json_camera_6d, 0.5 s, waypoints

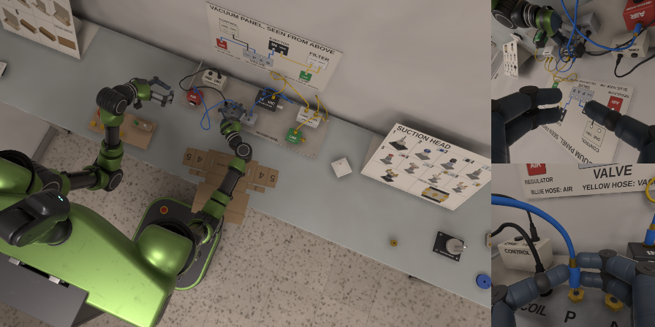R -50 -262 1459, 12 -95 29, 99 11 -5, 6, tips 0 -11 128, 12 11 130, -12 12 131. L -276 -270 1253, 84 -5 54, -37 -78 50, 22, tips 0 20 129, 12 -19 130, -12 -19 130. Base. Camera 1438, 0 -23 -97
{"right": {"position": [-0.050, -0.262, 1.459], "rotation": [-0.014, -0.298, -0.954, 0.992, 0.114, -0.050], "gripper": 0.006, "thumb": [0.000, -0.011, 0.128], "index": [0.012, 0.011, 0.130], "middle": [-0.012, 0.012, 0.131]}, "left": {"position": [-0.276, -0.270, 1.253], "rotation": [-0.398, 0.627, 0.670, -0.374, -0.778, 0.505], "gripper": 0.022, "thumb": [0.000, 0.020, 0.129], "index": [0.012, -0.019, 0.130], "middle": [-0.012, -0.019, 0.130]}, "base": [0.000, 0.000, 0.000]}

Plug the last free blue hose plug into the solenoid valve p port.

{"right": {"position": [-0.049, -0.261, 1.464], "rotation": [-0.013, -0.298, -0.954, 0.992, 0.115, -0.050], "gripper": 0.000, "thumb": [0.000, -0.002, 0.123], "index": [0.012, 0.004, 0.127], "middle": [-0.012, 0.005, 0.127]}, "left": {"position": [-0.276, -0.269, 1.254], "rotation": [-0.399, 0.626, 0.670, -0.375, -0.778, 0.504], "gripper": 0.023, "thumb": [0.000, 0.021, 0.129], "index": [0.012, -0.019, 0.130], "middle": [-0.012, -0.020, 0.130]}, "base": [0.000, 0.000, 0.000]}
